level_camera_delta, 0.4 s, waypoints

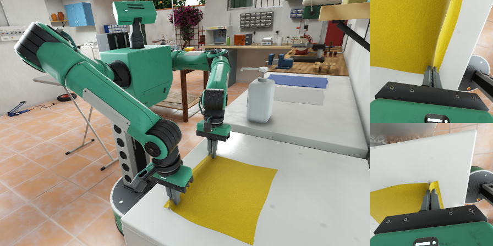R -53 441 449, 6 99 12, -87 -1 50, 2. L 76 441 662, -5 100 -7, -87 -1 50, 2. Camera 456, -2 42 91, 100 6 0

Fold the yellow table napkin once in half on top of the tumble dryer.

R479424512499500500501 L479424513499500501501
